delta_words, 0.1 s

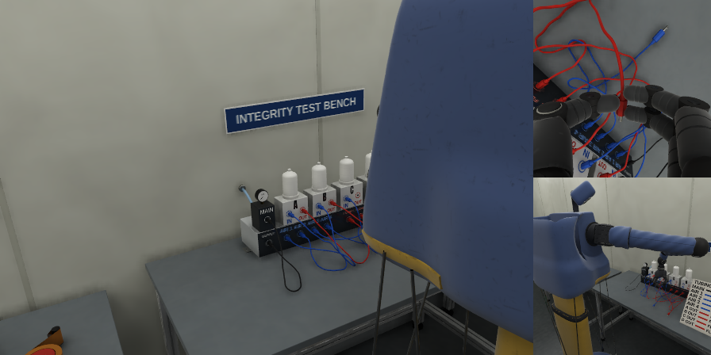R 354 639 1418, -12 99 1, -17 -1 -99, 4, tips 0 -15 157, 15 11 159, -15 14 159. Base. Camera 799, -2 32 95, 100 6 0

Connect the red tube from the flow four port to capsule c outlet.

R right 7 up 12 away 48 cw 21 tipright 1 close 4t500517490i500487493m500485492 B500500500
